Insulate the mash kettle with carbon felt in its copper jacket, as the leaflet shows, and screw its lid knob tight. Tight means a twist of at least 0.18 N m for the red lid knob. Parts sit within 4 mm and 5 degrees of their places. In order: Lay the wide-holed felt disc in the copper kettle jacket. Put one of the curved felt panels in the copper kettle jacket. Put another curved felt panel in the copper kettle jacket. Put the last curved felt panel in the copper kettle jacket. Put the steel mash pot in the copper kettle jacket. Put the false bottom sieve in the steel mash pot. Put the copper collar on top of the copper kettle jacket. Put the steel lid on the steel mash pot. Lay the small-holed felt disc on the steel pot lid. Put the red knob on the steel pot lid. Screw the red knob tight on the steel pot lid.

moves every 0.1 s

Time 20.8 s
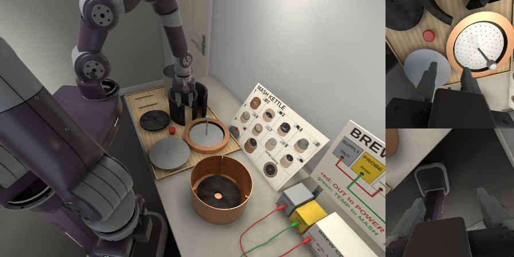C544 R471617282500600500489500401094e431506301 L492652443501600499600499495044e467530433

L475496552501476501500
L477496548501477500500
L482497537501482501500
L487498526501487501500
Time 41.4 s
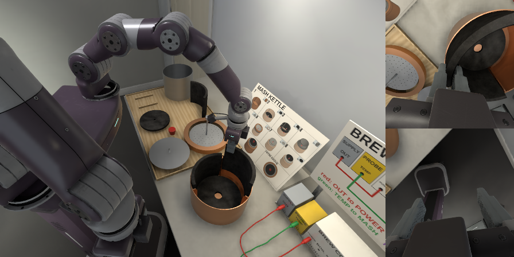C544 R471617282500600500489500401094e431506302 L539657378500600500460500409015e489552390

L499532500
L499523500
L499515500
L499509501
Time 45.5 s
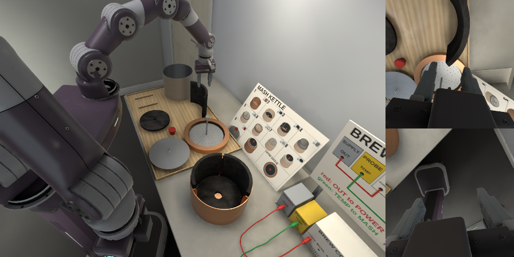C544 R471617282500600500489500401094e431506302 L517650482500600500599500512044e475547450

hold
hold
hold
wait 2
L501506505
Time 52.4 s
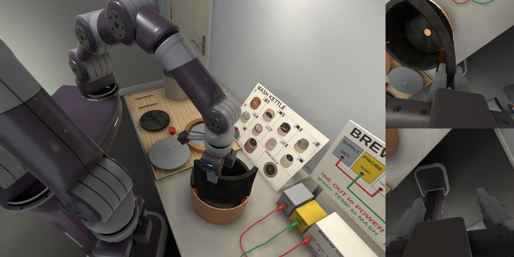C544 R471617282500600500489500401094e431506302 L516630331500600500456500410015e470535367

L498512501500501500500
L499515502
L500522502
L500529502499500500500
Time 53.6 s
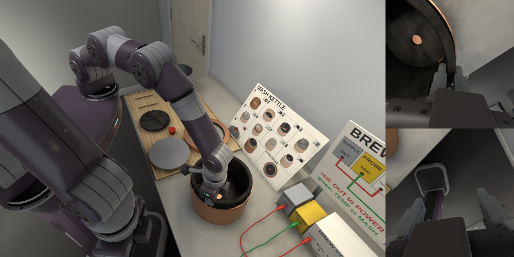C544 R471617282500600500489500401094e431506302 L516666331499600500455499411015e478559361

L499510502
L499506502
L499503501
hold
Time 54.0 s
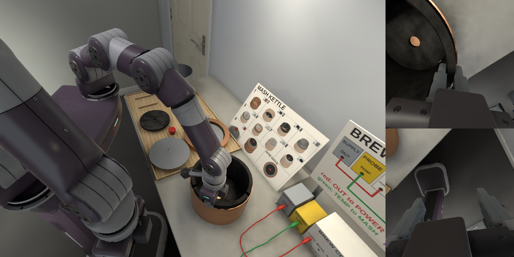C544 R471617282500600500489500401094e431506302 L516670331500600500455499411015e478562360

L499499501
hold
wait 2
L499499502
L499500503
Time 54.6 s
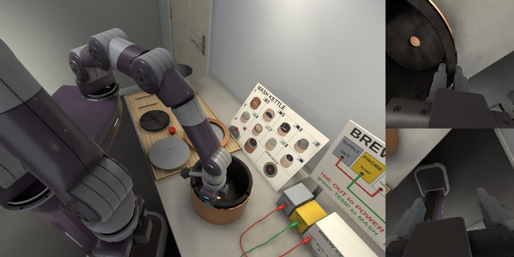C544 R471617282500600500489500401094e431506302 L516670331500600499455499411015e478562361

L499500503
hold
hold
L499499502500500500514
L499499502500500500513
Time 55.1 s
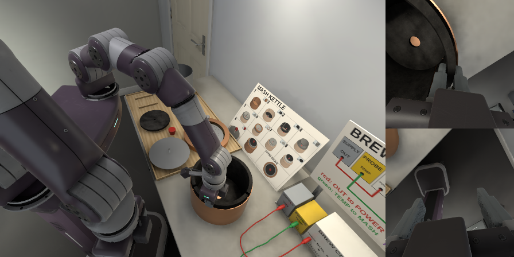C544 R471617282500600500489500401094e431506302 L516670331500600499455499411027e479561361

hold
R500499502500500500460
R504501508500500500460
R510505516500501500460 L499497501
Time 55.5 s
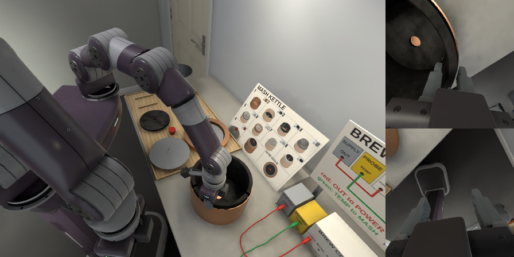C544 R472617283500600500489500401061e432506302 L516670332500600499455499411028e479561361

R519509525500502500475 L499489501
R526512532 L500479504
R529515537500502499500 L504470513500499500500
R530517540500502499500 L507467524500497500508
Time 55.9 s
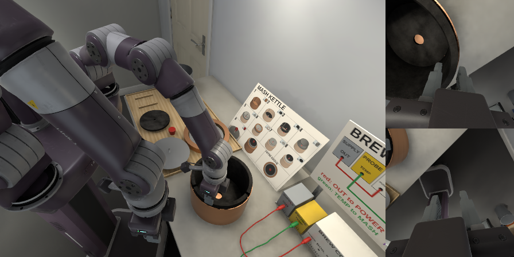C544 R481622293499600500487500401036e441510305 L517664333500600499455499411028e478555363

R531517541501502499500 L512473536500496500500
R531516542501502499500 L517483547501495500500
R532516541501502499500 L519491552501495500500
R533517540501502499500 L519492553501495500500
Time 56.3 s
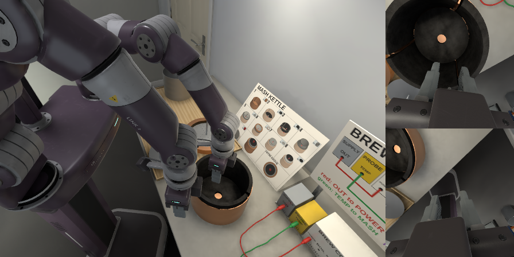C544 R496630311499600499483499401036e454517312 L524654351500600499461499408036e481547374

R532517539501502499500 L518491552501495500500
R531517540501503499500 L518491551501495500500
R531516540 L518491551501494500500
R532516540501502499500 L518491551501494500500
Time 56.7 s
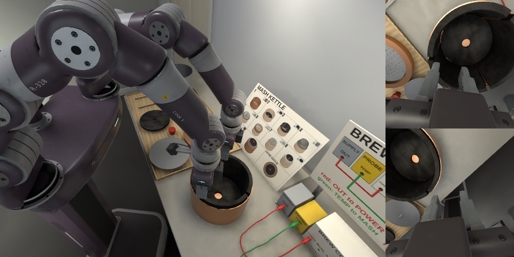C544 R510637327499600500480499402036e465527321 L532651372500600500468500405036e485545387

R532516539501502499500 L517492548500495500500
R531516538501502499500 L515493543500496500500
R529514536500502499500 L511494533501497500500
R526513532500502498500 L507496522501498500500
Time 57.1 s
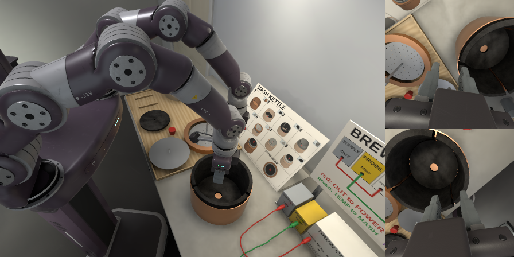C544 R522644341498600500477499403036e474540330 L539648388500600499474499404036e487545397

R519510524501502498500 L503498510
R512506515 L500499503501499500500
R506502507
hold
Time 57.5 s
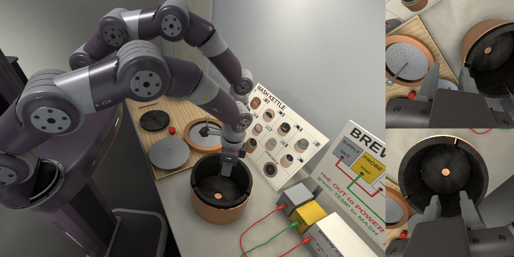C544 R530648350499600500475500403036e477547334 L541648393500600500475500403036e488545398

hold
L498499499
hold
hold
R498499500 L499499498
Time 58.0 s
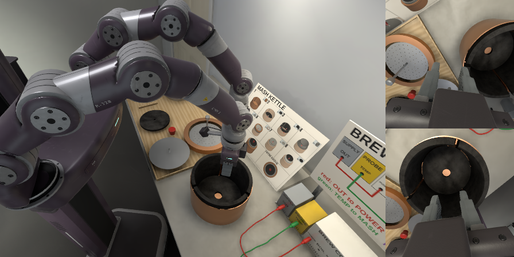C544 R530648350500600500475500403036e477547334 L540648392500600500475500403036e488545398

R498498500
R498498500 L498499498
hold
hold
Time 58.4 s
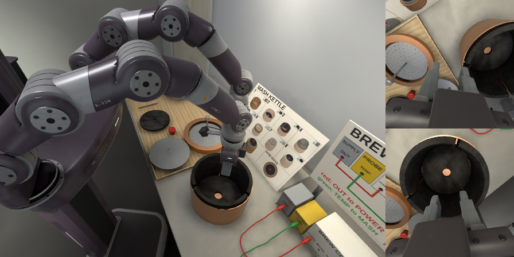C544 R530647351500600500475500403036e477547334 L540648392500600500475500403036e488545398

hold
B499503504
B496513515
B491527529
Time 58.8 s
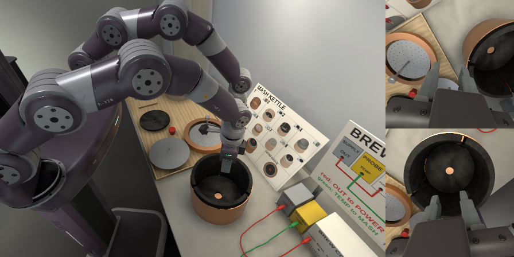C544 R529648356500600501478501402036e477547338 L539648397500600501478501402036e487545402

B486540543
L497499509 B482550555
B479556562
B479557562
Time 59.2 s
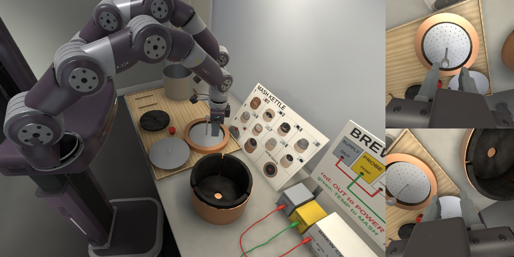C544 R522647402500600500494500400036e474547370 L525648444500600500494500400036e474545435

B481553558
B484545551
B487534539
B492521523
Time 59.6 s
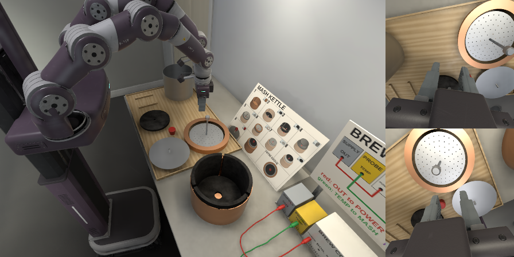C544 R510647435500600500507500400036e467547400 L507648478500600499508499400036e457545464

B497511511
B500512513
B501523525
B501536538
